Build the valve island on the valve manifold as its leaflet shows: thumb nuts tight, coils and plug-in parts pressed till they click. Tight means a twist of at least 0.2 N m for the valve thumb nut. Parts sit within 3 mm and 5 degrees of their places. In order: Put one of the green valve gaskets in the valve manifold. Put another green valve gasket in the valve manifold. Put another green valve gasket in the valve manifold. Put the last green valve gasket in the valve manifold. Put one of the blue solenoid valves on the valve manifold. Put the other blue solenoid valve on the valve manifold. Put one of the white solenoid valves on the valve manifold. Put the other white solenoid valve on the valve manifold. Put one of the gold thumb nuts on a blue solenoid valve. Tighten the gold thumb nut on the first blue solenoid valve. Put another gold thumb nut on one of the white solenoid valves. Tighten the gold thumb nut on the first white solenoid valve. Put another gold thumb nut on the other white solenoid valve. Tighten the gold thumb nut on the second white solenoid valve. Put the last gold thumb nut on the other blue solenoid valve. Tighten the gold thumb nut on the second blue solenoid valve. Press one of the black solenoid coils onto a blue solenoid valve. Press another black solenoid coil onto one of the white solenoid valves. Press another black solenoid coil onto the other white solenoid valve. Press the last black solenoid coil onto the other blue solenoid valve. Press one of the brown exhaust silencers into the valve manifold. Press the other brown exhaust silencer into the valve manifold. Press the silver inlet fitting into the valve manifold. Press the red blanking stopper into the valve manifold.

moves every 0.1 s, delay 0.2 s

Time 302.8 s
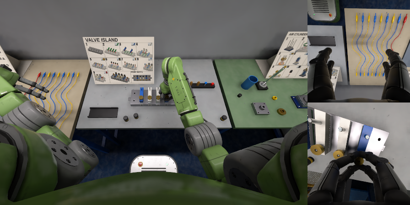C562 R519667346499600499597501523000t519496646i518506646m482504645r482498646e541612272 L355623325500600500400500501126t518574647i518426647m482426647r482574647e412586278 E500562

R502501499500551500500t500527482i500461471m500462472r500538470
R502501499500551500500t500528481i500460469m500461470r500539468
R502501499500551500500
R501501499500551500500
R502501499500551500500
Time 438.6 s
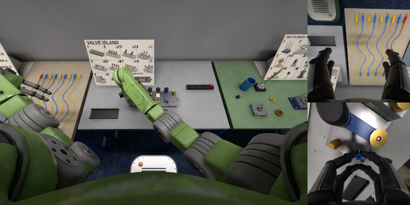C562 R464681345499600501550501414009t519488646i518513646m482505645r482495645e514621286 L356628325500600500400500501126t518574647i518426647m482426647r482574647e412590278 E500562

Ri501488495
Rt500509496i501485494m500489494r500511495
Rt500511495i501483493m500486493r500513494
Rt500513494i501481491m500484492r500516492
Rt500515493i501479490m500482490r500518490
Rt500516492i501476488m500480489r500520489
Rt500517492i501475488m500479488r500521489
Ri501475488
Rt500513495i501481492m500484492r500516492
Rt500504499i500493498m500494498r500505498
Rt500499500i500501500m500501500r500499500
Rr500499500
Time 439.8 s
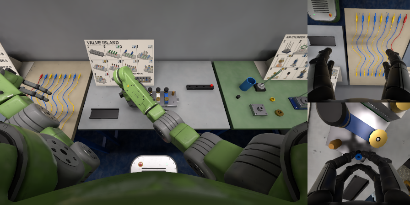C562 R465681345498600500550501414009t519487646i518513647m482505645r482495645e515621286 L356628325500600500400500501126t518574647i518426647m482426647r482574647e412590277 E500562

R501498499t500498499i500501499m500502499r500499499
R501492499t500498499i500502499r500498499
R501484499t500495500i500505499m500507500r500493500
R504471499500501500500t500490500i500511500m500515501r500485501
R509460500500502500500i500509500m500515501r500486501
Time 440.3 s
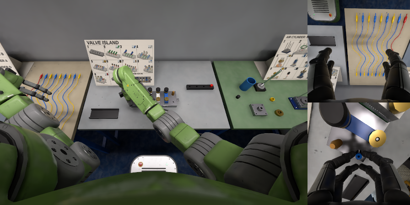C562 R464679345498600500550501413015t519485646i518515647m482508645r482492645e514620286 L356628325500600500400500501126t518574647i518426647m482426647r482574647e412590277 E500562

R518461503500504499500t500495500i500505500r500490501
R526469506500506499500i500501500m500505501
R537481509499508500500
R547491512499510500500
R556497514499512499500r500499500
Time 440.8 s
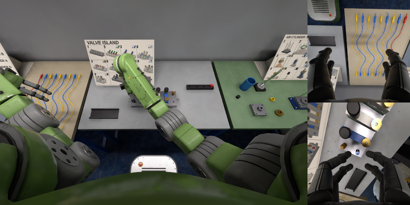C562 R471662347498600502545502411034t519475646i518525646m482523646r482477646e517616286 L356628325500600500400500501126t518574647i518426647m482426647r482574647e412590278 E500562

R561499516500513499500
R563500516500514499500
R564500516499514499500
R562500516500514499500
R562501516500514499500
